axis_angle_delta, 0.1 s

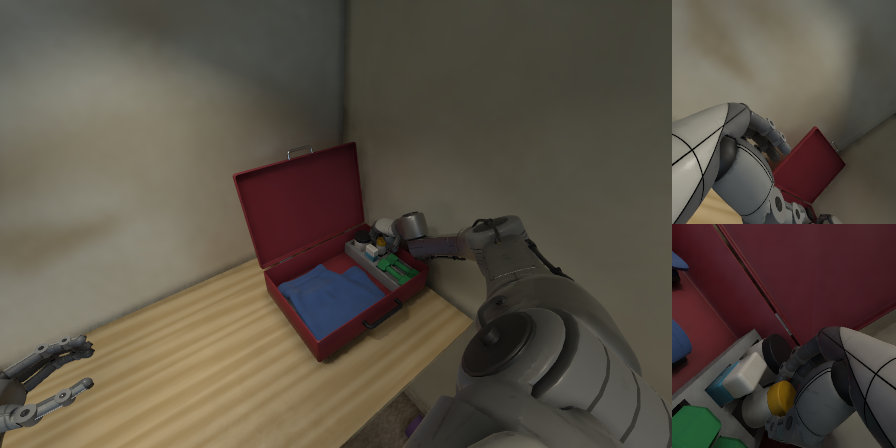R 636 -748 911, 18 -31 -94, 98 5 17, 34, tips 14 25 134, 25 75 135, 7 75 136, -11 70 132. L 555 89 1169, -7 -100 0, -100 7 -3, 59, tips 12 -13 134, 25 -88 136, 7 -88 135, -11 -89 132. Base. Head -41 36. Camera 121 -60 1601, 61 -54 -58, -66 -75 0

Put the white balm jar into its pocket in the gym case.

right position: 0.1 0.1 -0.2; gripper: 1.9; thumb: -0.1 1.3 -0.3; index: -0.1 -0.7 -0.1; middle: 0.0 -0.4 -0.2
left position: 0.0 0.0 0.0; gripper: 5.9; thumb: 0.0 0.0 0.0; index: 0.0 0.0 0.0; ring: 0.0 0.0 0.0
base: 0.0 0.0 0.0
head: 0.1 0.0
